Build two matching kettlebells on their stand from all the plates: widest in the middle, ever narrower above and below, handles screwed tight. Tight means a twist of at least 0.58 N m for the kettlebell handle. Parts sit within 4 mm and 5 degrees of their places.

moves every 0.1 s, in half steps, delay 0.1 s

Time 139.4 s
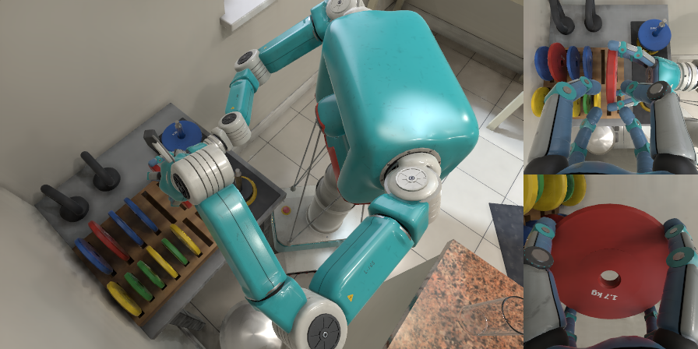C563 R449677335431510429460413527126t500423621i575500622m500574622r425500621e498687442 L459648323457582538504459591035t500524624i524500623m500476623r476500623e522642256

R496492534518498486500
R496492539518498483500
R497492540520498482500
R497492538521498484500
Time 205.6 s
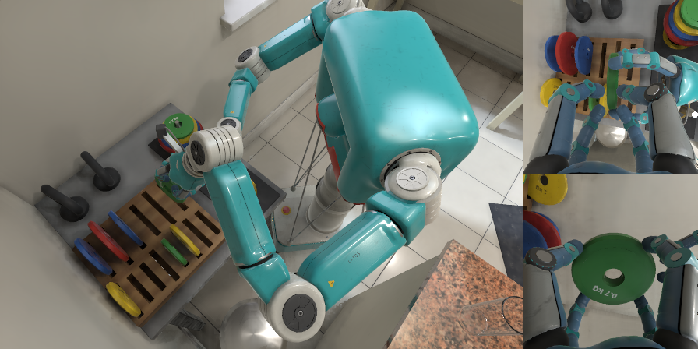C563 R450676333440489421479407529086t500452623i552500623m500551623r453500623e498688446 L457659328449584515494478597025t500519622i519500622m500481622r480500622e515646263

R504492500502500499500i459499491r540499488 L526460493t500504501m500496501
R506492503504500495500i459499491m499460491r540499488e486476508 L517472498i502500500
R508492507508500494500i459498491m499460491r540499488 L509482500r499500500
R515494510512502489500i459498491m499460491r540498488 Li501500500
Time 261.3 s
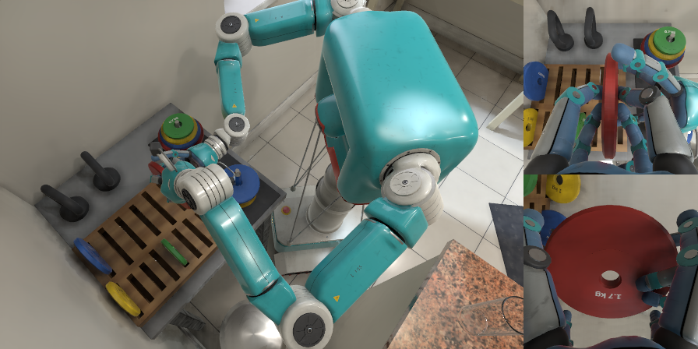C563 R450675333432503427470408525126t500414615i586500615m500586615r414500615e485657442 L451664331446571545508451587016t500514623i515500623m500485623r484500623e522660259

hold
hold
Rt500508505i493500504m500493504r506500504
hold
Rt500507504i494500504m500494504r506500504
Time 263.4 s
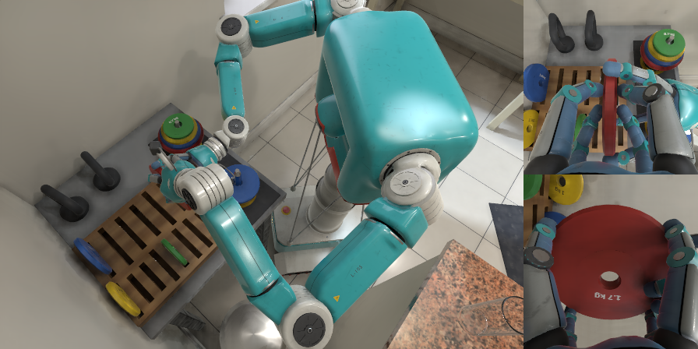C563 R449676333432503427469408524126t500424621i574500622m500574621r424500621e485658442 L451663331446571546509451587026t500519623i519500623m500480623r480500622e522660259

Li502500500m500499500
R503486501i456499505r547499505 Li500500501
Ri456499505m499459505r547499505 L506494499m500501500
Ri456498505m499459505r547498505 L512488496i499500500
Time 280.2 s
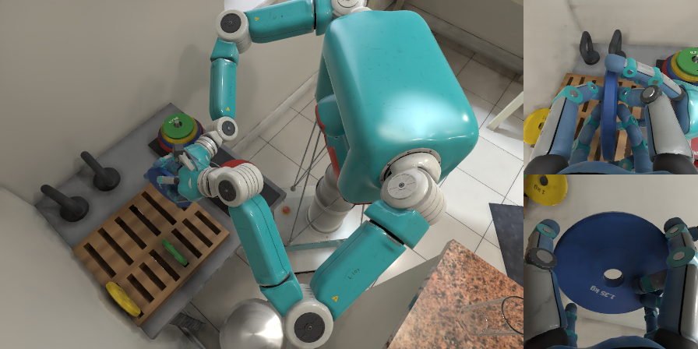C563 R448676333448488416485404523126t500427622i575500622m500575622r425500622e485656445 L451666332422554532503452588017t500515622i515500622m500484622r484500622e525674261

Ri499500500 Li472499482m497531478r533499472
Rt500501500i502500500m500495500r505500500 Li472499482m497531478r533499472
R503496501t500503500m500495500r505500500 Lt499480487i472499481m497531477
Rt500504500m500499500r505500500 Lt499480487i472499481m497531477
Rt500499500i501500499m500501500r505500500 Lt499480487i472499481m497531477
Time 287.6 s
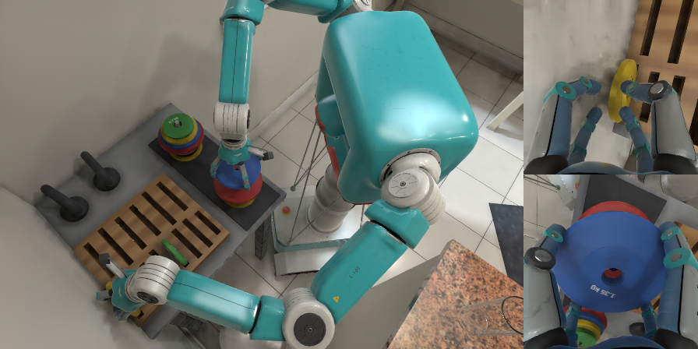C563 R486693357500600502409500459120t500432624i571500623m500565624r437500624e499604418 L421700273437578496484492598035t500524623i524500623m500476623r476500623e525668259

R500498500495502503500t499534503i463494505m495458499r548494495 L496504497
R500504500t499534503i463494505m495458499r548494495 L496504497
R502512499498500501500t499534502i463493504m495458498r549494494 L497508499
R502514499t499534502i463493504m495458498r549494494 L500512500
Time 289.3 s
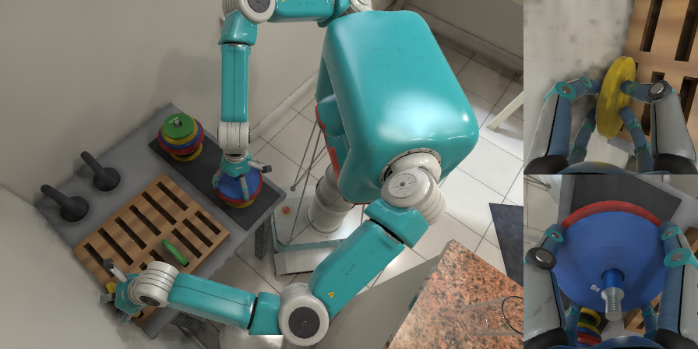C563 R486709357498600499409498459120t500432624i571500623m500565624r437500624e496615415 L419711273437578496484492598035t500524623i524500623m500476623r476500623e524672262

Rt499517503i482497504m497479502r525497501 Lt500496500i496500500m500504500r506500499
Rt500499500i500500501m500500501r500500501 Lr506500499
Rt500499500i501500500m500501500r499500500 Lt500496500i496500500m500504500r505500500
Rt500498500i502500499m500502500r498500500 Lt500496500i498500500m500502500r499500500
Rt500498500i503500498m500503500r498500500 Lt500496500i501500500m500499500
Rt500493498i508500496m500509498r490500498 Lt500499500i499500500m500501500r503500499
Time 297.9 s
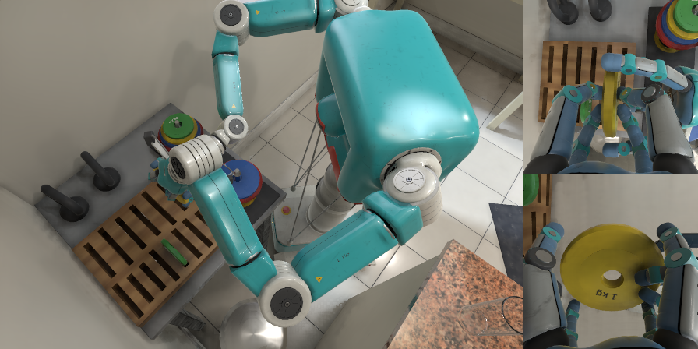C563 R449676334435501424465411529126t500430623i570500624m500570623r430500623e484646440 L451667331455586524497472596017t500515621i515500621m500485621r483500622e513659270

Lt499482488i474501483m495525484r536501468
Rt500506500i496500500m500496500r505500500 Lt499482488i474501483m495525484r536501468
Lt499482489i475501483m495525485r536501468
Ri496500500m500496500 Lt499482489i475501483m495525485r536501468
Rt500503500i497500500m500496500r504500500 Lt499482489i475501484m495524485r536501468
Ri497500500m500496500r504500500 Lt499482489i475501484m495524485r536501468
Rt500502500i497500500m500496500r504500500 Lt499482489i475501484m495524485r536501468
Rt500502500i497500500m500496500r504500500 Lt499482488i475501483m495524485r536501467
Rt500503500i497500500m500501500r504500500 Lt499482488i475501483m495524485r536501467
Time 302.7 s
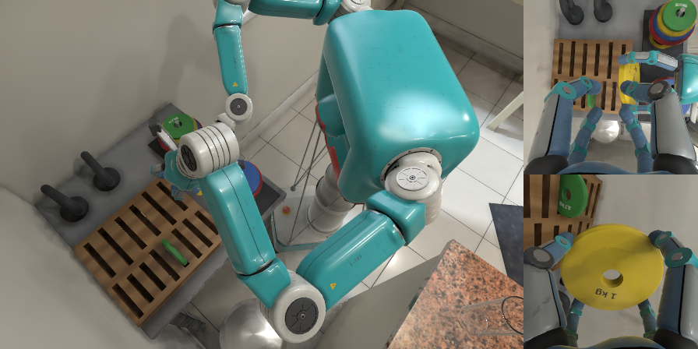C563 R457678340440539430443418503104t500442624i560500624m500559624r443500624e486622440 L459650326455586524497471596034t500524623i524500623m500476623r476500623e515646264

R526492518523498479500i456497495m497458495r544498493 L504498500
R527494517523500479500i456497495m496458495r544497493 L503504494e508494489
R527496517524500481500i456497495m496458495r544497493 L501512486500502500500
R528496514524500481500i457497495m496458495r544497493e546428464 L499526473501502497500
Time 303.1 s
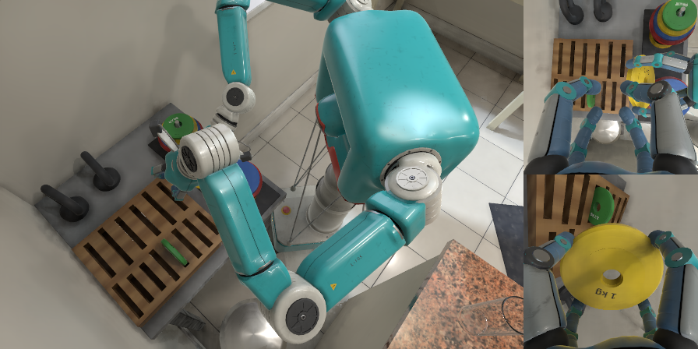C563 R462678344449560439431429488104t500442624i560500624m500559624r443500624e491607437 L459651325455586524497472596034t500524623i524500623m500476623r476500623e516646263

R528496514524500481500i457497495m496458495r544497493 L499542464503502496500
R528498514525500480500i457497495m496458494r544497492 L498552458504502498500
R528500514524500481500i457497495m496458494r544497492 L498554454504502498500
R528500514522500481500i457497495m496458494r544497492 L498554454504502498500
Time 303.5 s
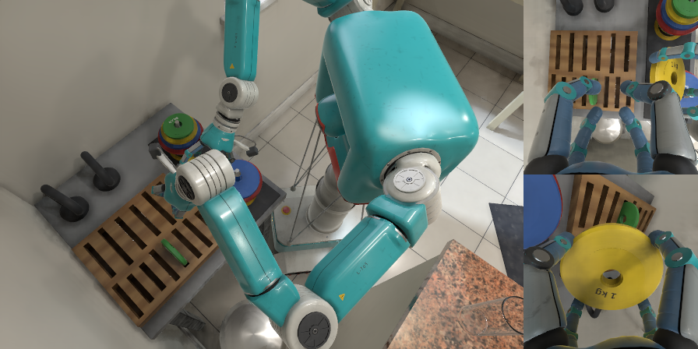C563 R468680347459578452421444475103t500442624i560500624m500559624r443500624e502594428 L458660318457586526498470595034t500524623i524500623m500476623r476500623e522651257

R529504516524500481500i457497495m496458495r544497492 L499556455503502496500
R533504514524500478500i457497495m496458495r544497492 L498556454503502496500
R534504513524498478500t500529498i457497495m496458495r544497492 L498554454504504498500
R534506513524498481500i457497495m496458495r545497492 L498554454504504498500
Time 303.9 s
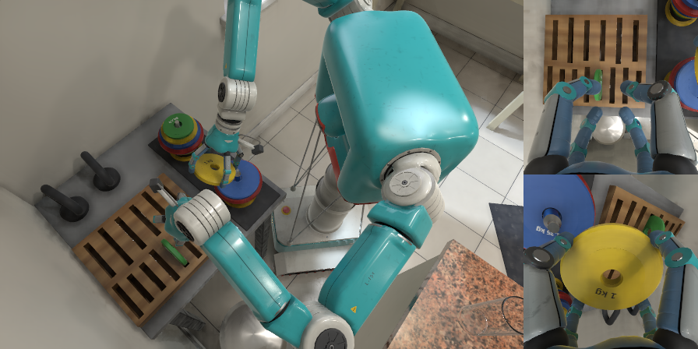C563 R474683350472590467414461467103t500442624i560500624m500559624r443500624e501595427 L457673308459587529499468595034t500524623i524500623m500476623r476500623e530658251

R535508515524500481500i457497495m496458495r545497492 L497556456
R535508515524500481500i457496495m496458495r545497492 L495560462503502496500
R533506514524500481500i457496495m496459495r545497492e497516481 L493560470503502496500
R529504512522500481500i457496495m496459495r545497492 L492558484
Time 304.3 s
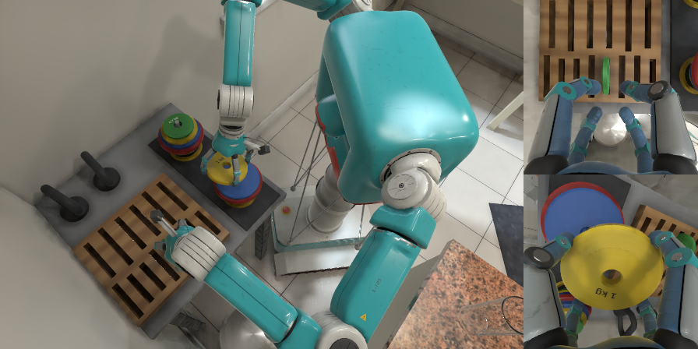C563 R481686354487598485410482461103t500442624i560500624m500559624r443500624e499600425 L456686298462587532501465594034t500524623i524500623m500476623r476500623e536663248

R524506510518500483500i457496495m496459495r545497492 L489556497
R518508508512500489500i457496495m496459495r545497492 L487552509
R512510505506500494500i458496495m496459495r545496492 L487546514
R508510502504500498500i458496495m496459495r545496492 L490534512
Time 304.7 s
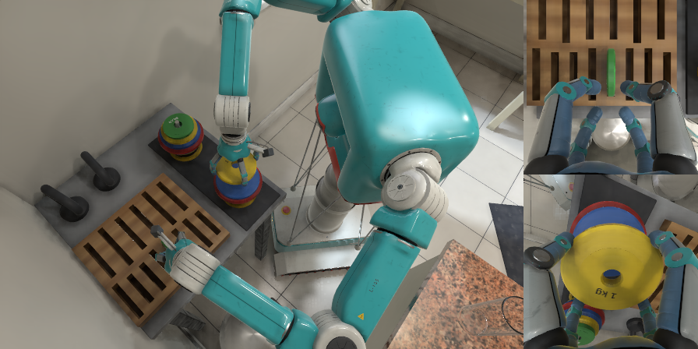C563 R486689356499600498409498460103t500442624i560500624m500559624r443500624e498604421 L453699297463587533501465594034t500524623i524500623m500476623r476500623e537669250

R505510502i458496495m495459495r545496492 L495522507
Ri458496495m495459495r545496492
Rt499530498i458496495m495459495r545496492
Ri458496495m495459495r545496491
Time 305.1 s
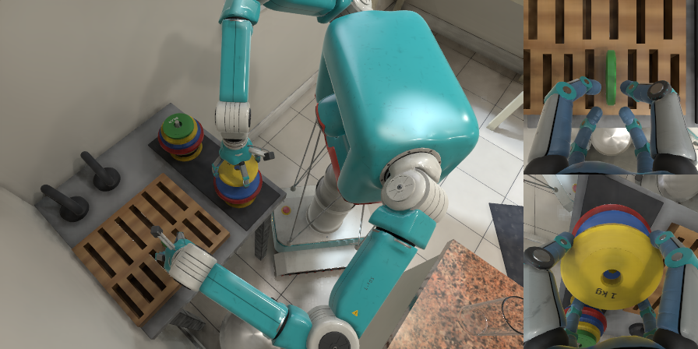C563 R487693357500600500409500460103t500442624i560500624m500559624r443500624e497606420 L451705299463587533501465594034t500524623i524500623m500476623r476500623e536672252

Ri458496495m495459495r545496491
R502492499i458496495m495459495r545496491 L503498501
R500496500i458496495m495459495r545496491 L501500502
R498502501502498499500i458496495m495459495r545496491 L499504503
R500508500i458496495m495459495r546496491 L497506504
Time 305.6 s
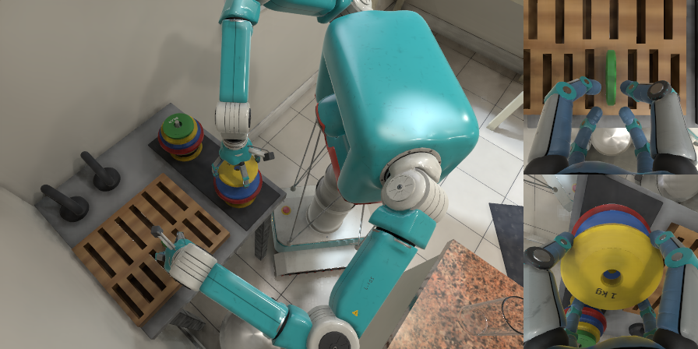C563 R487693356500600500409499460103t500442624i560500624m500559624r443500624e497606420 L451705299463587533501465594034t500524623i524500623m500476623r476500623e536672252

R502514499i458496495m495459495r546496491 L497508504
R502516499i458496495m495459495r545496491 L497510506
R501516502i458496495m495459495r545496491e501504493 L495514507
R501516502i458496495m495460495r545496491 L493516508
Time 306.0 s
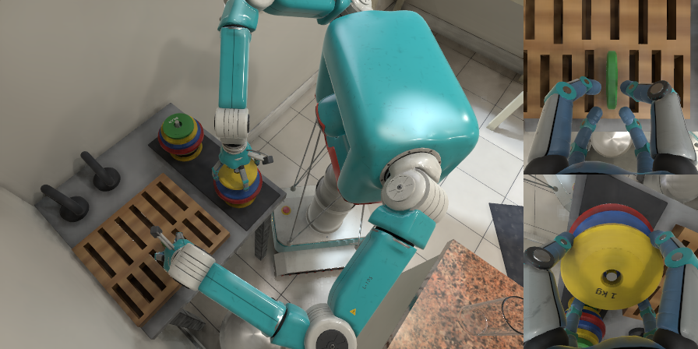C563 R487698356500600501409500459103t500442624i560500624m500559624r443500624e496610418 L450708300463587533501465594034t500524623i524500623m500476623r476500623e535673253

R502516499i458496495m495460495r545496491 L493516508
R503516501i458495495m495460495r546496491 L493518508
R503512501i458495495m495460495r546496491 L494516510
R504508500i459495495m495460495r545496491 L495512507
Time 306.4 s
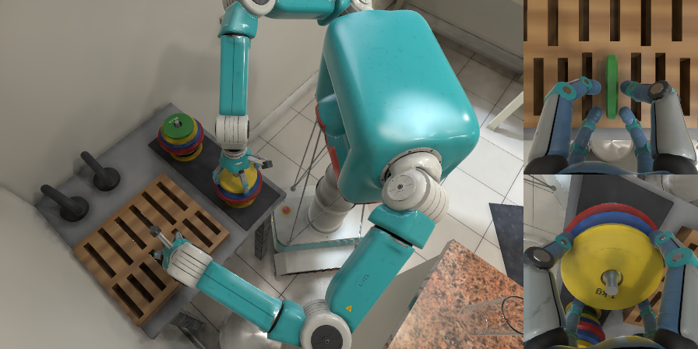C563 R486703356500600501409500459103t500442624i560500624m500559624r443500624e496612417 L448712301463587533501465594034t500524623i524500623m500476623r476500623e534675255

R504502498t499530497i459495495m495460495r545496491 L497508506
R502496499i459495495m495460495r545496491 L499504503
Ri459495495m495460495r545496491
Ri459495496m495460496r545496492
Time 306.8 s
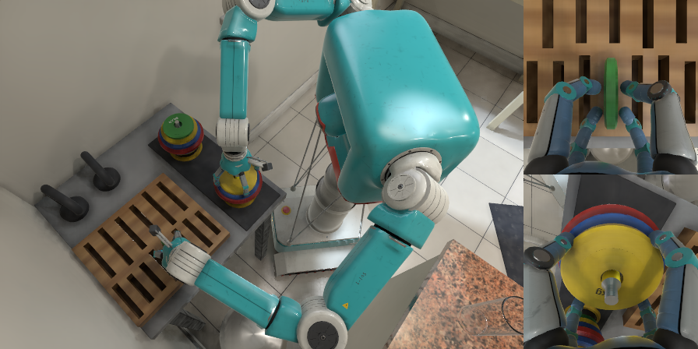C563 R486705356500600500409500459103t500442624i560500624m500559624r443500624e496613416 L447715303463587533501465594034t500524623i524500623m500476623r476500623e533676256

Ri459495496m494460496r545496492 L503496501
Ri459495496m494460496r545496492
Ri459495495m494460495r546496491
Ri459495495m494460495r546496491
R501492502i459495496m494460496r545495492
Ri459495496m494460496r545495492
Rt499530497i459495496m494460495r546495491
Rt499530497i459495496m494460495r546495491
R502494499t499529498i461497496m496461496r544497492 Li499500500m500501500
Rt500514501i481498501m497481501r522498500 Lt500495500i495500500m500505500r504500500
Rt500499500i501500500m500501500r500500501
Rt500498500i502500500m500502500r498500500 Lt500495500i495500500m500505500
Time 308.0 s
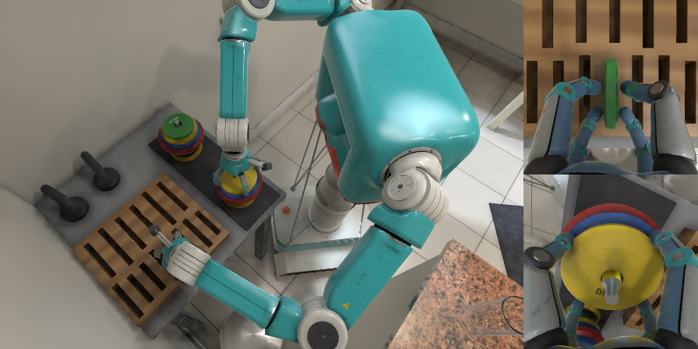C563 R486705356500600500409500459104t500442624i560500624m500560624r443500624e495614416 L447715303463587533501465594032t500523623i523500623m500477623r477500623e533676256

Rt500498500i503500500m500503500r498500500 Lt500495500i495500500m500505500r504500500
Rt500497500i503500500m500503500r497500500 Lt500497500i495500500m500505500r504500500
Rt500490499i508500500m500508500r492500500 Lt500501500i499500500m500501500
Rr491500500 Lt500494497i492500496m500508496r507500497
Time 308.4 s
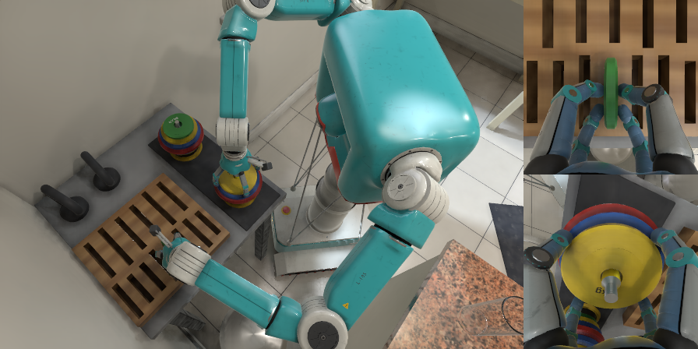C563 R486705356500600500409500459111t500438624i564500624m500563624r439500624e496613416 L447715303463587533501465594023t500518624i518500624m500482624r481500623e533676256

Ri503500500m500504500 Lt500484492i478500488m500521488r520500490
Rt500499500 Lt500476486i468500478m500532478r530500480
R503496501 Lt500475484i467500475m500533476r532500477
Ri500500499 Lr531500477
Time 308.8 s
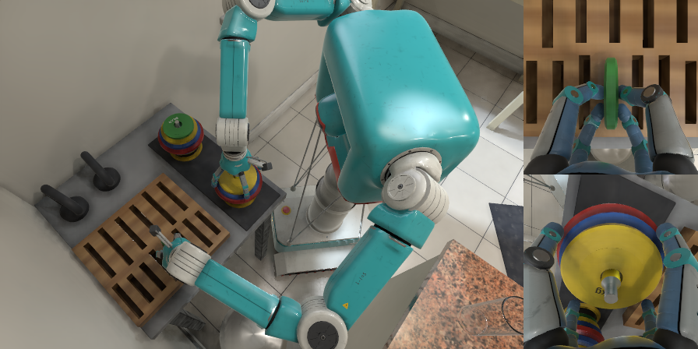C563 R486705356500600500409500459126t500430623i569500624m500570624r430500624e496613416 L447715303463587533501465594018t500516622i515500623m500484622r483500622e533676256

Rr500500499 Lt500477485i468500476
hold
Ri501500500
hold
R501490502 L502490499
R501482502 L502484499
R502466499 L501474502
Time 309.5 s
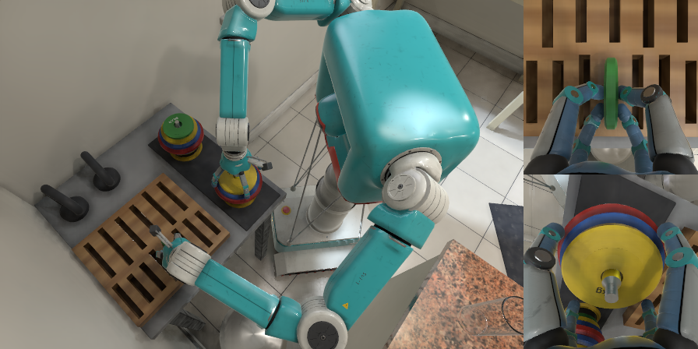C563 R486704356500600501409500459126t500430623i570500623m500570624r430500623e496613417 L447715302463587533501465594018t500516622i515500623m500484622r484500622e533676256

R504446498 L501466502
R502426499 L503464501
R499412498t500501500i499500500r502500500e516454514 L502462499
R495422498494500506500t500505500i495500500m500496499r506500500 L502462499503500501500
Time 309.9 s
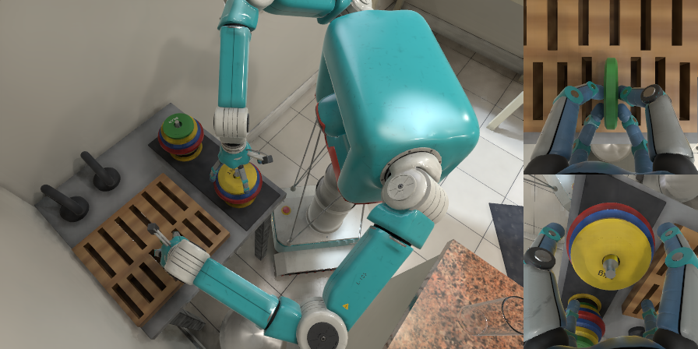C563 R486694356500600500409500459126t500430623i570500623m500570624r430500623e497608419 L447711302463587533501465594018t500516622i515500623m500484622r484500622e532674256

R492450498487500514500t500505500 L504464500
R487474498481500519500t500504500i496500500m500496499r505500500 L505458504
R487486498477500521500t500503500i496500500m500495500r504500500 L503446510
R489490497477498524500i496500500 L505436522
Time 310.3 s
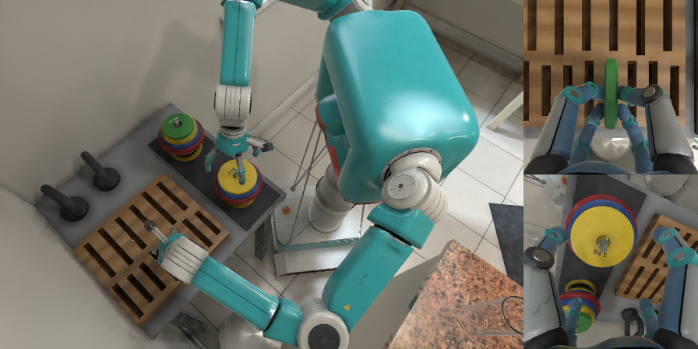C563 R484683355491599492409489459116t500435623i565500623m500565623r436500623e500599424 L447704303463587533501464593018t500516622i515500623m500484622r484500622e531671255

R489492497477498524500t500502500 L510434536
R487492498476500522500t500501501i496500501m500494501r506500501 L511436542e477484512
R486494496476500522500t500509502i486500502m500484502r516500502 L511438546
R486494494477498524500t500502501i496500501m500496501r504500501e539464484 L510436549
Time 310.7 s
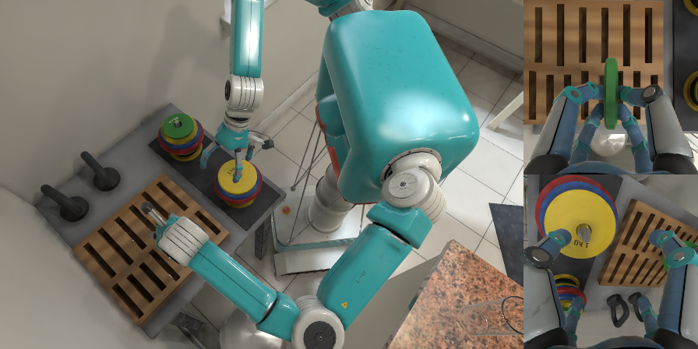C563 R480681354475593474414466463109t500438623i561500624m500561623r440500623e503592427 L448692309463587533501464593018t500516622i515500623m500484622r484500622e527667256

R486492494477498524500t500499499i503500499m500505499r495500499 L511438546
R487494498477500521500e522482486 L511438546
R487496498479500520500 L510440544
R485496497479498520500i503500499 L510442544
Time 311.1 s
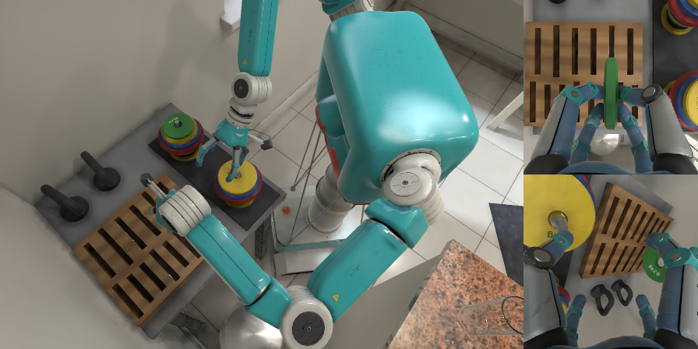C563 R476680352460582458421446469106t500440624i558500624m500559624r442500624e510586424 L450679319463587533501464593018t500516622i515500623m500484622r484500622e521662260

R483494493476498522500 L510444540
R484490491475500525500 L509450534
R485490492475500525500 L509464525
R485492492477498524500 L508478514
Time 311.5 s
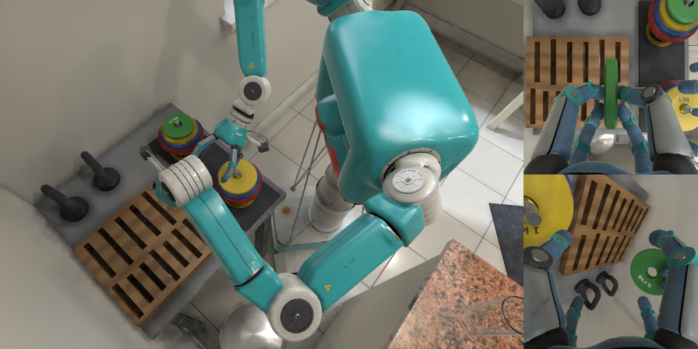C563 R472680351449566445431430480109t500439623i561500623m500561623r440500623e499595433 L452669328463587533501464593018t500516622i515500623m500484622r484500622e516656265

R483494493477498524500
R484494495477498524500 L503492501
R486494494476498522500
R486494494476498522500e475560513
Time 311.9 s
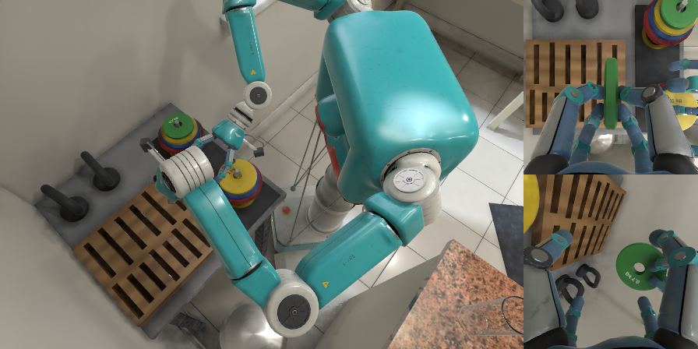C563 R468678349440546435445417493109t500439623i561500623m500561623r439500623e491608439 L452667330463587533501464593018t500516622i515500623m500484622r484500622e515655266

R483494493475500525500
R483496493475500525500
R486496494477498524500
R487494493479498520500e487564514
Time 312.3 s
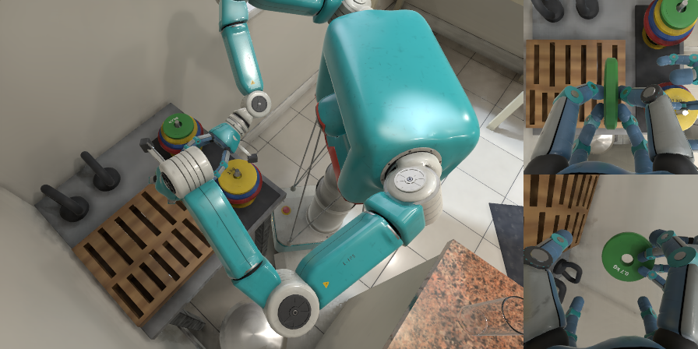C563 R464677347434522428459409509109t500439623i561500623m500561623r439500623e486622441 L452667330463587534501464593018t500516622i515500623m500484622r484500622e515655266

R490494494483498518500
R490496498485500515500
R495494498490500510500 Lr531501476
R500496500494500506500
